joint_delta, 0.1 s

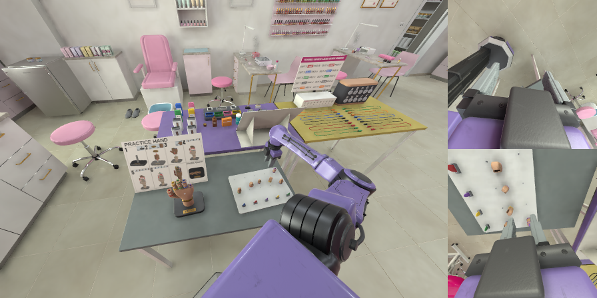R joints 149 116 30 89 -79 -104 -43, 350 -614 142, 0 1 -100, 88 -47 0, 33. L joints 123 113 79 132 34 148 -122, 298 439 370, 0 0 -100, 99 12 0, 94. Torso joints 842. Head -42 45. Camera 110 -55 800, 53 -47 -71, -67 -74 0

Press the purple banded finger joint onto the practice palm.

R532508471406468547402500 L500500500500500500500500
